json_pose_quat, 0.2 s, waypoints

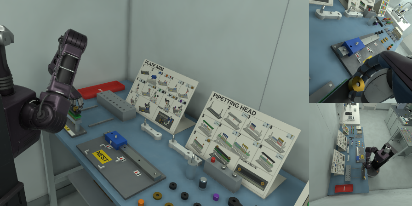R 385 -52 143, 0 0 -100, -21 -98 0, 21, tips 12 22 104, 20 57 105, 5 56 105, -8 36 47, -18 35 43. Base. Camera -619 -765 800, 85 27 -45, 34 -94 7
{"arm": {"position": [0.385, -0.052, 0.143], "rotation": [0.000, 0.994, -0.108, -0.002], "gripper": 0.021, "thumb": [0.012, 0.022, 0.104], "index": [0.020, 0.057, 0.105], "middle": [0.005, 0.056, 0.105], "ring": [-0.008, 0.036, 0.047], "little": [-0.018, 0.035, 0.043]}, "base": [0.000, 0.000, 0.000]}

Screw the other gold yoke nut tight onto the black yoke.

{"arm": {"position": [0.385, -0.052, 0.144], "rotation": [0.000, 0.950, 0.314, -0.002], "gripper": 0.038, "thumb": [0.012, 0.013, 0.105], "index": [0.020, 0.064, 0.105], "middle": [0.004, 0.065, 0.105], "ring": [-0.008, 0.034, 0.052], "little": [-0.017, 0.033, 0.047]}, "base": [0.000, -0.001, 0.001]}
